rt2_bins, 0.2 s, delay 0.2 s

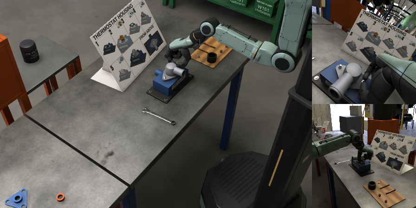R 473 189 89, -5 17 -98, 94 34 1, 1, tips 22 41 128, 25 68 130, 8 53 78, -13 51 69. Camera -530 1148 1276, 53 -44 -72, -65 -76 -1

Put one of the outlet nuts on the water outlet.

0 127 127 127 128 128 128 255 128 128 128 128 128 128 128 128 128 128 128 128
